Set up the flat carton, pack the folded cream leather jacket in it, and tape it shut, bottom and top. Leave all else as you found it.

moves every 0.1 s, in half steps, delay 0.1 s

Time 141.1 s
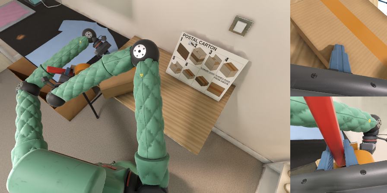C560 R380672394491520598561423521022e495607356 L440695431566564460448501415000e317688367

R544464513494502522500
R544466513494500522500
R530478509498500512500
hold
hold
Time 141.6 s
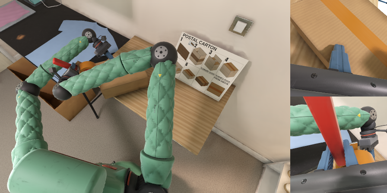C560 R388666397486525596575440527022e514612358 L440695431566564460448501415000e316688367

R480476492502502498500
R466452483500500506500
R490420484496500514500e512486492
R534398493494500520500e564484485 L502502498
R566392501492498522500e596492482 L500486510
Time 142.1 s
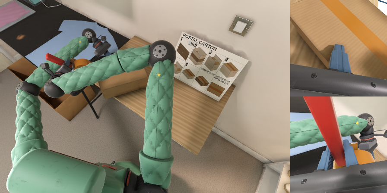C560 R385654395485526595580446527022e512609357 L439695431566563460448501415000e316688367

R582406511490498520500e610502480 L494466522500500502514
R597438534482498506500e612512478 L476454520500500502509
R611470554470498489500e614520476 L456458511500500502535
R623494562464498483500e612528474 L438466505
R627506562466496483500e606534474 L430474497500500500540
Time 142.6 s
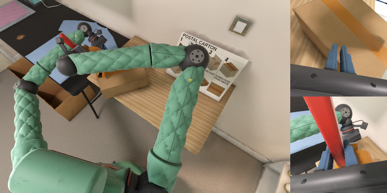C560 R410638404482544588582458538022e542608350 L432687436565564460448500415008e316684367

R631512564466496483500e596538476 L422478491500500500540
R633518562464496483500e582540479 L416478489500500500540
R633524560464496483500e568542483 L414478487500500500535
R629530564464498483500e550540489 L416478483500500500535
R615538572462498481500 L428476475500496502500
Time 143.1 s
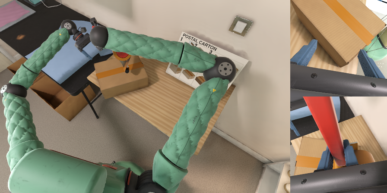C560 R445644422488573568575462554022e568617342 L410681434566564460448500414100e303682359

R601546580462496481500 L439474465500486504500
R579554581460496481500 L457472453500468506500
R561560581460498479500 L471470443502450510500
R553566583458498479500 L481466436502442512500
R555572585458496479500 L487464428500440510500
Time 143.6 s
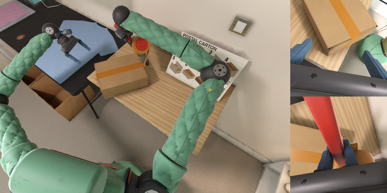C560 R468660445500594535567474569022e568625346 L397675422570569481475498403110e284679343

R557576583458496479500 L491466426500440510500e435468425
R557580579458498477500 L489466424502440512500
R557580571458498477500 L487466424502440512500
R555584561460498479500 L487470430500446510500
R549584547468498483500 L493478456500468504500
